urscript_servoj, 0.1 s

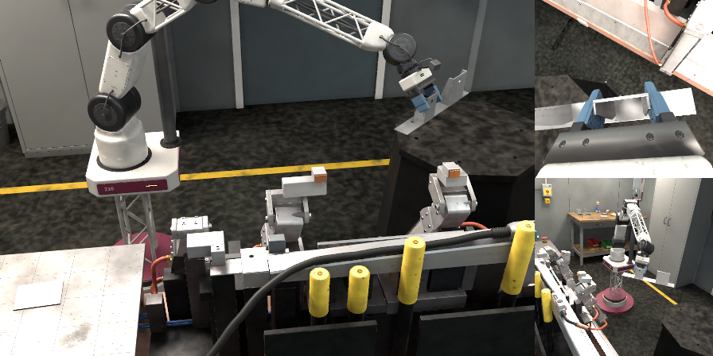R joints -69 21 28 62 -34 35 -130, 482 1025 1098, 51 43 -74, 65 -76 1, 60. Camera 2111 384 2010, -82 7 -57, 10 99 -2
servoj([-1.2010, 0.3748, 0.4900, 1.0781, -0.5917, 0.6129, -2.2686])
rq_move(92)

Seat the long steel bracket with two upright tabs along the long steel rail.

servoj([-1.1610, 0.3556, 0.4757, 1.0805, -0.5808, 0.6442, -2.2413])
rq_move(120)
